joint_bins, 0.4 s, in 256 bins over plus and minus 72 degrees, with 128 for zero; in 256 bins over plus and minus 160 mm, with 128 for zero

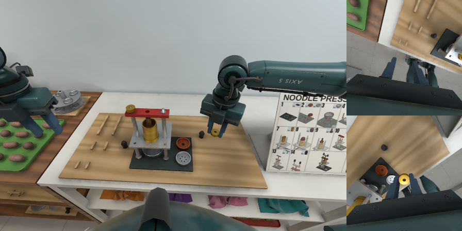R joints 97 47 -97 114 -86 87 -77, 410 -175 178, 0 -1 -100, -58 -81 1, 27. L joints 114 68 -104 114 101 -93 47, 402 311 243, 1 0 -100, 3 -100 0, 42. Torso joints 405. Base. Camera 112 -7 538, 73 -7 -68, -9 -100 0

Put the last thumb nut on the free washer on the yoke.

136 105 136 112 140 137 73 39 128 128 128 128 128 128 128 97 129 128 128 128
